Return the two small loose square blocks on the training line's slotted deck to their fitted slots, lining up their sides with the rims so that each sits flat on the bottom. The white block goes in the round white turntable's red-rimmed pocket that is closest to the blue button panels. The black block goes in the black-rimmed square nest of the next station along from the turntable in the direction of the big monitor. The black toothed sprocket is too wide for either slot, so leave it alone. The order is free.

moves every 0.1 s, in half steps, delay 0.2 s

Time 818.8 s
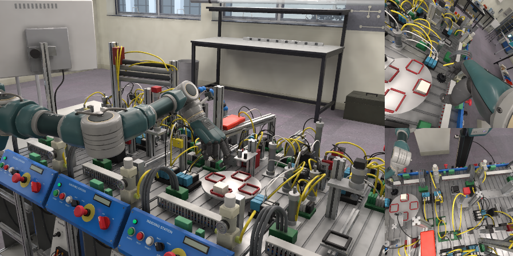C520 R520620509505600505576500435051t514514624i524579625m506580625r490540566l478539560e447580456

done
